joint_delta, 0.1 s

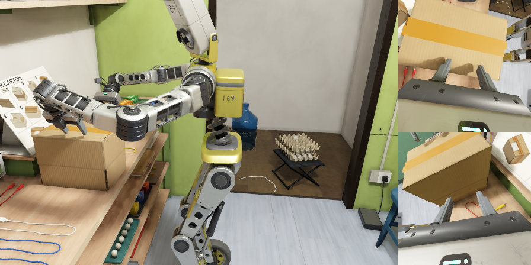R joints 70 37 -73 99 95 -46 -21, 489 13 186, 18 78 -59, 96 -27 -6, 56. L joints 79 62 -67 82 117 -93 -71, 469 284 232, -5 -57 -82, -100 8 1, 60. Torso joints 431. Base. Camera -49 1323 675, 7 -92 -38, -100 -8 1

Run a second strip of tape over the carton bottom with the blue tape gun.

R528534503509487470571500 L496501501518496512511500 B500500500
